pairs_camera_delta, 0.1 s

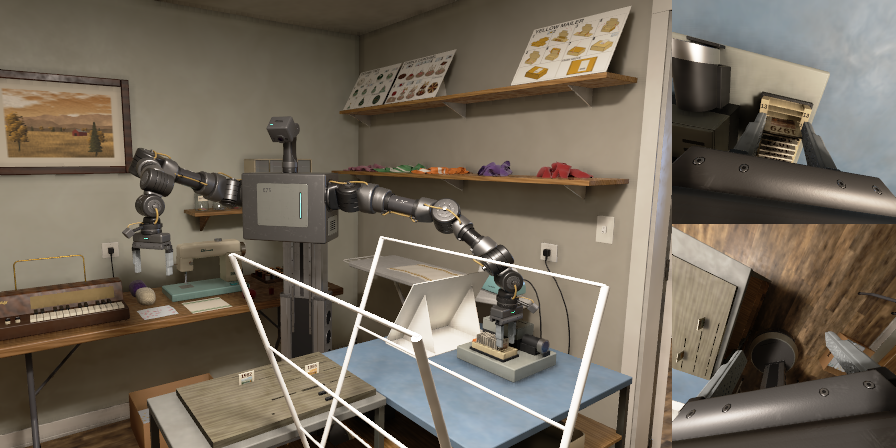R -588 148 1539, 0 99 14, -95 -4 30, 110. L 558 387 1575, 0 99 14, -82 8 -56, 49. Base. Camera 1502, 0 -99 -14

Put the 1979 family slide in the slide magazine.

R: position x=+0 y=+0 z=+0 | L: position x=+0 y=+6 z=+1 rotation rx=-0.1 ry=+0.0 rz=-0.1 grip=-4 | base forward=+0 left=+0 turn_left=+0.0
